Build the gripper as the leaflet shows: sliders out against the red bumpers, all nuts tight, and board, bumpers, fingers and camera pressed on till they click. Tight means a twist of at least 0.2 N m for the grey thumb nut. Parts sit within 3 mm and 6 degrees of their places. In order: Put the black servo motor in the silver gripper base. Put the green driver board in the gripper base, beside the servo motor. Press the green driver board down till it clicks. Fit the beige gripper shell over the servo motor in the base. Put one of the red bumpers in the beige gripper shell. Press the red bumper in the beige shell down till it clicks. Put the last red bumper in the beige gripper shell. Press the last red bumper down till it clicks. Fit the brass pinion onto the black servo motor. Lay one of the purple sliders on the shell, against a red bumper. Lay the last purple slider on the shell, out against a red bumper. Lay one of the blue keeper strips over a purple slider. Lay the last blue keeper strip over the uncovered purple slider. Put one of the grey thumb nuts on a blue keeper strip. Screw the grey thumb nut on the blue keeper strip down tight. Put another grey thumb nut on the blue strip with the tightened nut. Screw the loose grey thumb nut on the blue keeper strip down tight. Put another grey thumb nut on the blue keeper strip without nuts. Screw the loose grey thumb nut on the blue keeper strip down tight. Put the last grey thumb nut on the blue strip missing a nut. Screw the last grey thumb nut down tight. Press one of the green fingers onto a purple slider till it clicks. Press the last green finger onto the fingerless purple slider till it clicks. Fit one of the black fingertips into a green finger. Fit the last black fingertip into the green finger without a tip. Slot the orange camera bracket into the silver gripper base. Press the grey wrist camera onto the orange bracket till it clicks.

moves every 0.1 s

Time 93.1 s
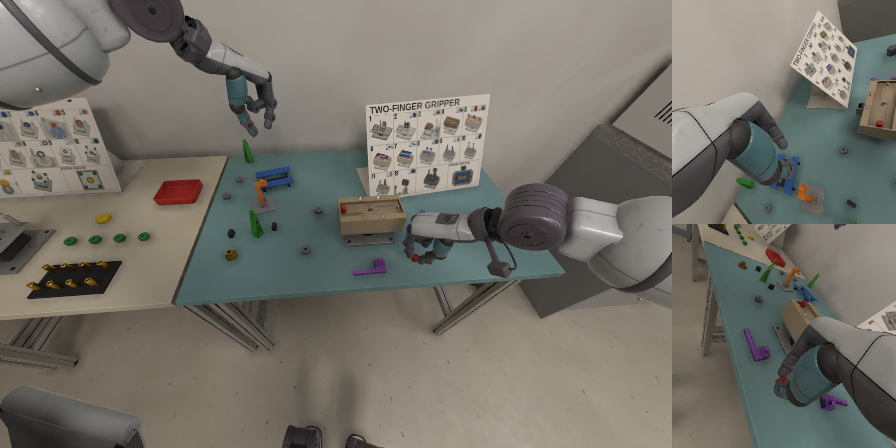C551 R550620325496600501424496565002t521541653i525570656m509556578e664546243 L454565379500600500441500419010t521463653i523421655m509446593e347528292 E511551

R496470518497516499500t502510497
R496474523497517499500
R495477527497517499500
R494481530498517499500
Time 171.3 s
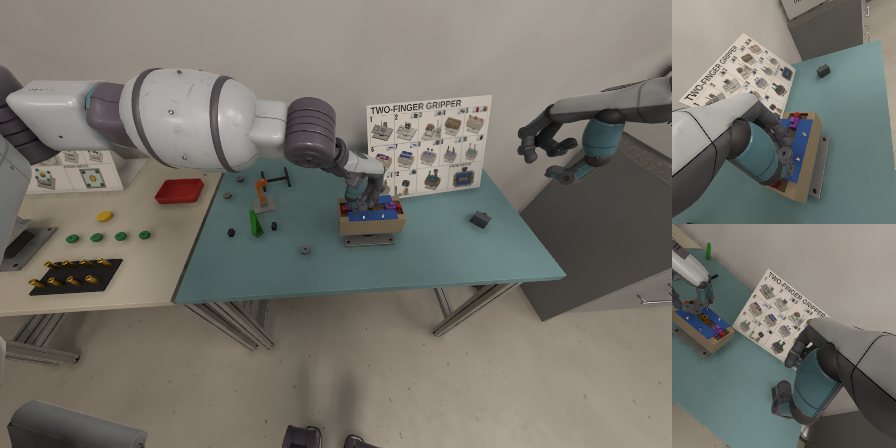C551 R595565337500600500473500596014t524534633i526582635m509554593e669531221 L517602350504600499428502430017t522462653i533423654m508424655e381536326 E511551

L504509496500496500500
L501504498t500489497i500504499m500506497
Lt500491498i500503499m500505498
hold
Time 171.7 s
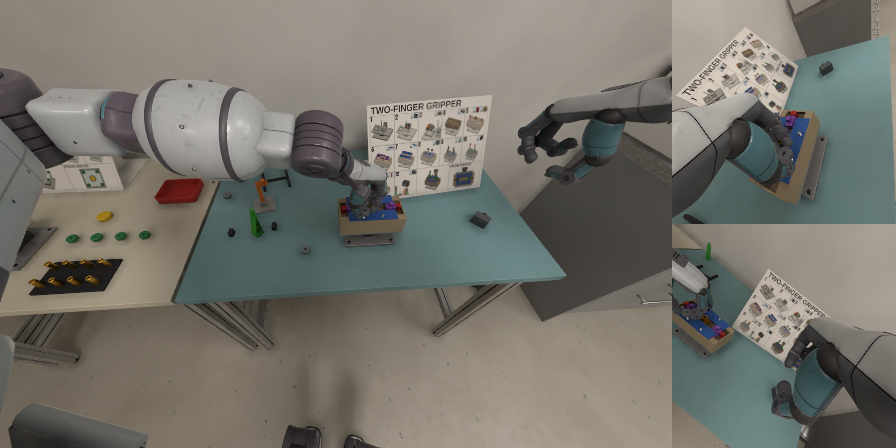C551 R595565337500600500473500596014t524534633i526582635m509554593e670531221 L518605349504600499431502428018t522462653i534423654m508424655e383538327 E511551

hold
L500501501499500498500
L499502501498500497500
L499504501498500497500
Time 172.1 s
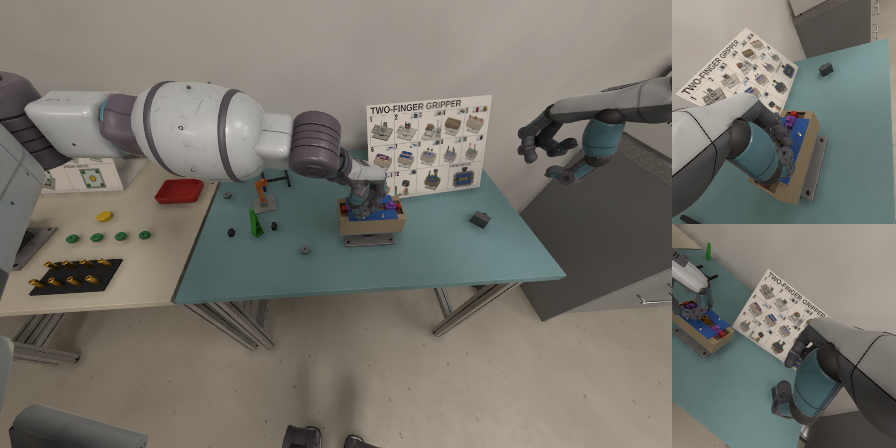C551 R595565337500600500473500596014t524534633i526582635m509554593e669531221 L518605349506600498431503428018t522462653i534423654m508424655e381539326 E511551

L499504500
L500505500
L500504500
L501503500
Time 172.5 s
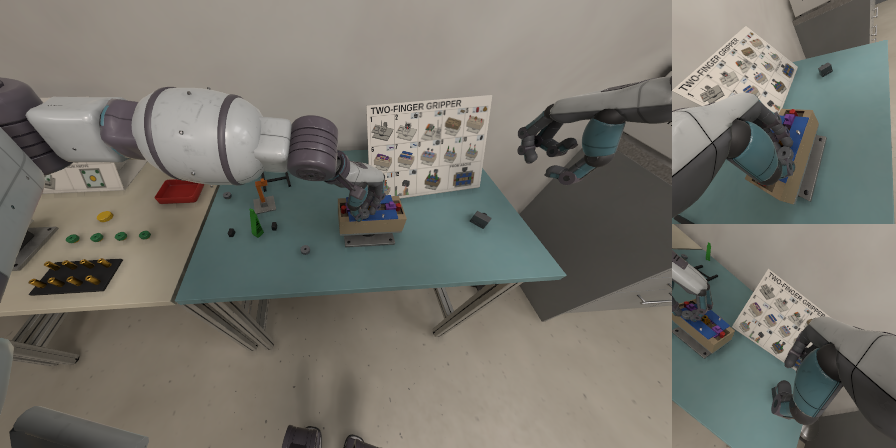C551 R595565337500600500473500596014t524534633i526582635m509554593e670531221 L518607349507600497431503428018t522462653i534423654m508424654e381540326 E511551

hold
Lt500489497i499504499m500506498
Lt500488497m500507497
L500501500t500487496i499505498
L500501500500507500500t501481494i499508498m500510496
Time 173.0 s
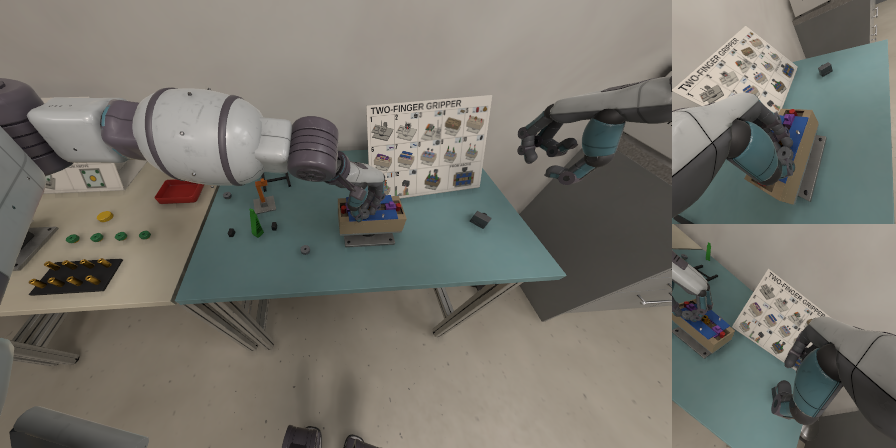C551 R595565337500600500473500596014t524534633i526582635m509554593e669531221 L518607349507600498430503428017t522462653i534423654m509425654e381541326 E511551

L500501500500520501500t501480494e495486497
L500501501500530501500t501479494i499508498m500511496e497477498
L500501501500533500500
L500501501500532500500t501480494
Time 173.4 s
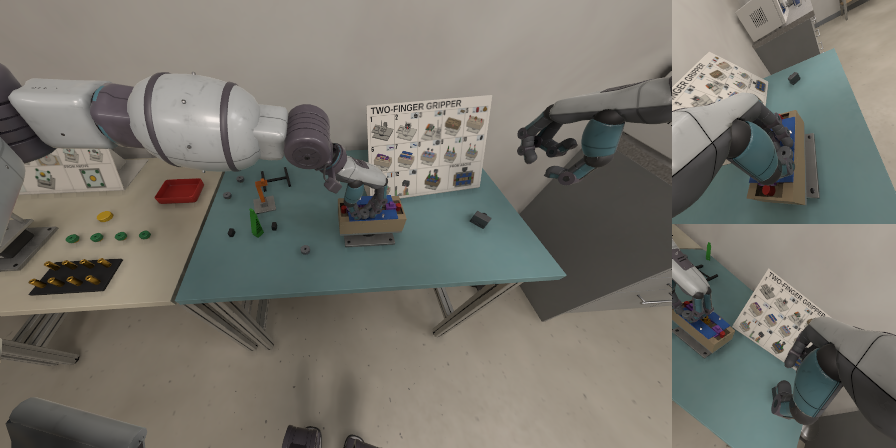C551 R595565337500600500473500596014t524534633i526582635m509554593e670531221 L518607349505600496408503461017t522461653i534424654m509424654e380534325 E511551

L500501501500532500500t501481494
L500501501500532500500e508497505
L501501501500532500500t501483495i498507498m499510496
L501501501500534500500
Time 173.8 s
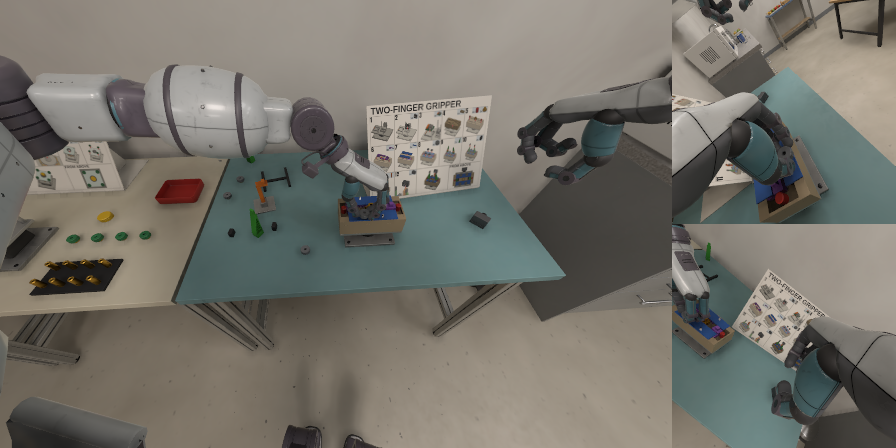C551 R595565338500600500473500596014t524534633i526582635m509554593e669531221 L518607350503600496400503504017t522461653i534424654m509425654e383534327 E511551

L501501500500537500500t500484495m499509496e520518512
L501501501500540500500i499507498
L501501501500546500500e537516519
L501501501501553500500
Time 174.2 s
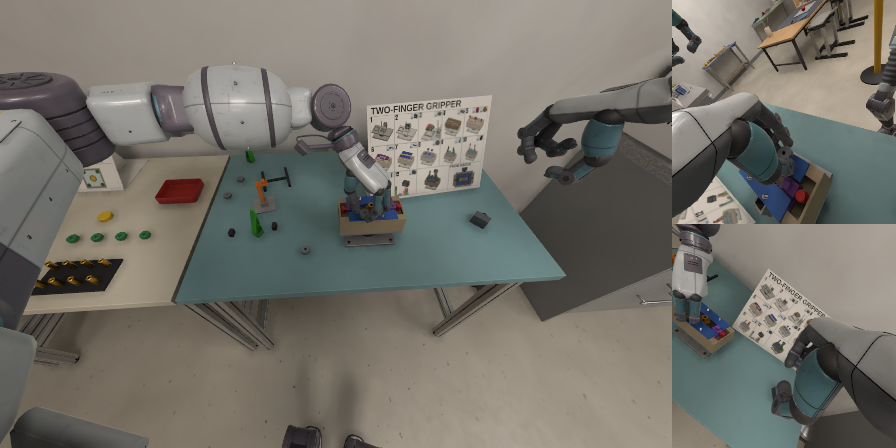C551 R595565337501600500473500596014t524534633i526582635m509554593e670531221 L518607350503600496419504559017t522461653i534423654m509424654e392541332 E511551

L502501500501557500500e556509523
L502500500501559501500
L502500500501560501500e562499519
L501501500501556501500
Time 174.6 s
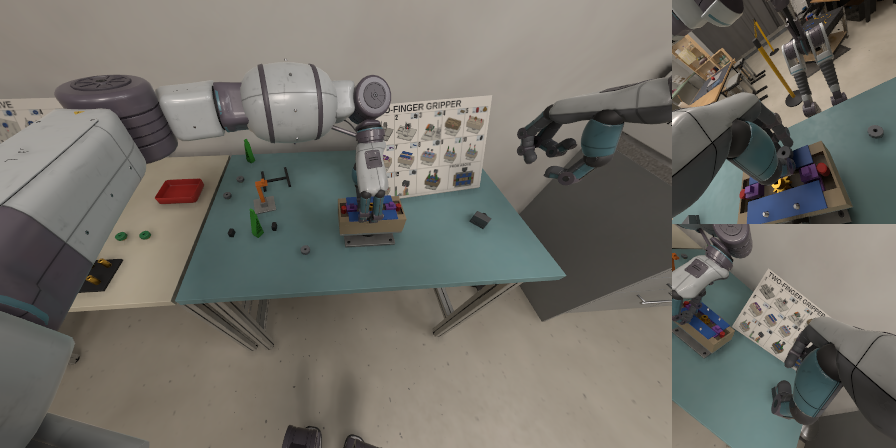C551 R595565338500600500473500596014t524534633i526582635m509554593e669531221 L519607349502600497488503599017t522461653i534423654m509425654e414544340 E511551

L501500500500537501500e537495509
hold
hold
L500500500501501501500
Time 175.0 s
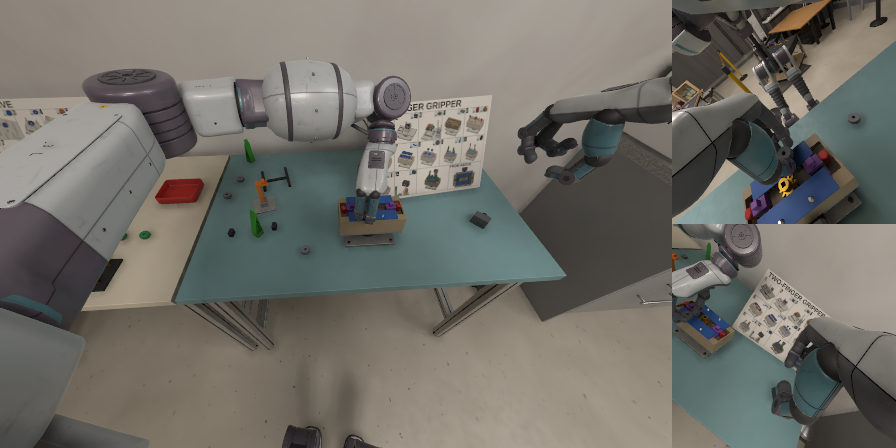C551 R595565337500600500473500596014t524534633i526582635m509554593e670531221 L519607349501600497510503599017t523461653i534424654m509425654e423543343 E511551

Lt499486496i499506498m500508497
Lt498489497i499504498m500506497
Lt499494499i499502500m500503499
L500500500500499500500t500499500i500500501m499500500
Lt500501500i500500501m499500500
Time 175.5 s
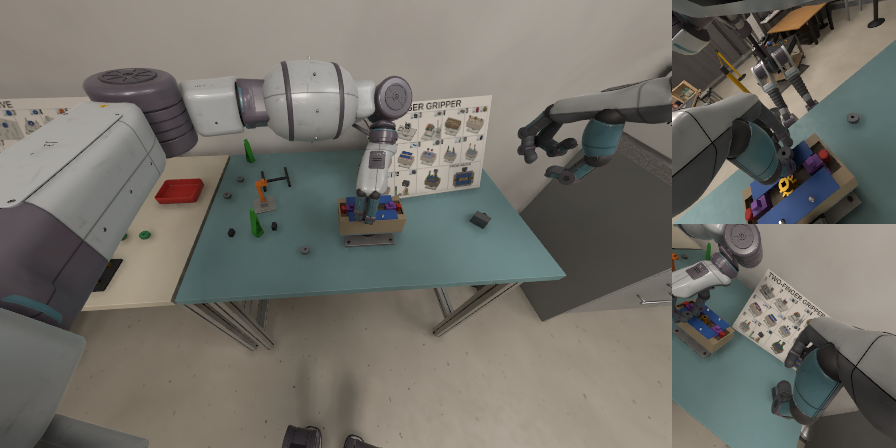C551 R595565337500600500473500596014t524534633i526582635m509554593e670531221 L519607349501600497510503599019t522462653i534423655m509424655e423543343 E511551

L500501500500499500500i500500499m500499500
L500501500500487500500t500501499i500499499
L500500500500466500500m501499500e469502493
L499499500500449500500t500503500i500496500m500497500
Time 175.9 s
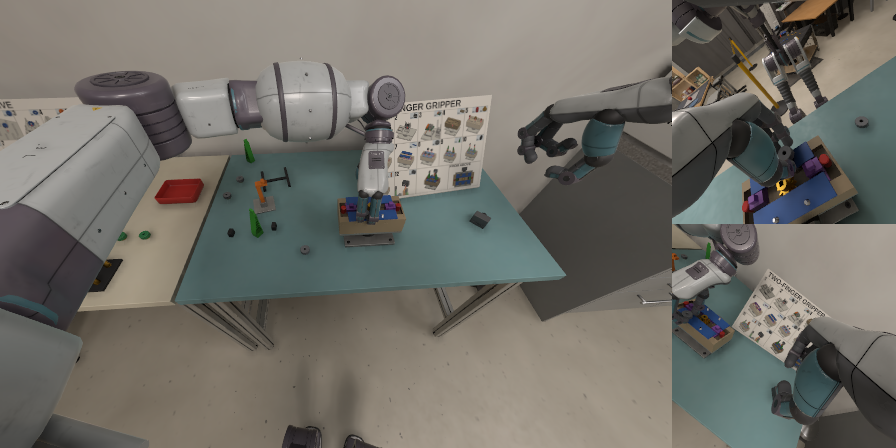C551 R595565337500600500473500596014t524534633i526582635m509554593e669531221 L519608349501600498489502599021t523464653i534421654m509423655e417543342 E511551

L498497500500442499500e441498482
L497497499500442499500t500502500
L498497499500443498500t499500500m500498500e443489477
L499499499500448498500
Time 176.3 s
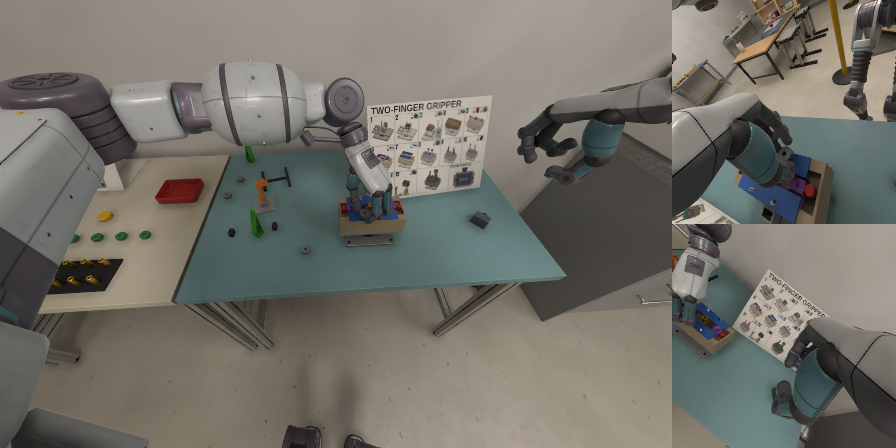C551 R595565337500600500473500596014t524534633i526582635m509554593e670531221 L519607350500600499422501562027t522466653i534418654m508420655e397541334 E511551

L500498499500455497500e460483480
L500498499500462498500m501499500
L499499499500465498500i499500500
L499500499501466499500e485479490
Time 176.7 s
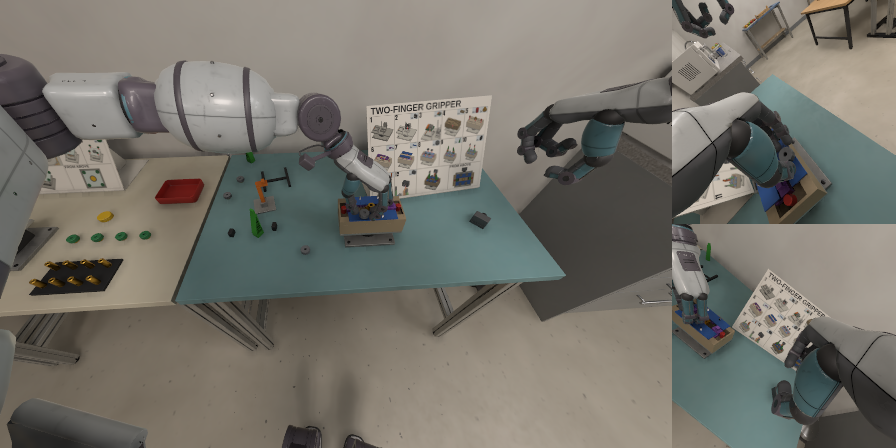C551 R595565338500600500473500596014t524534633i526582635m509554593e670531221 L518606350501600499401502510027t522466653i534418654m509419655e385534328 E511551

L500500499501468499500
L501499499501469499500e493492495
L500500499500470499500
L500499499501468499500
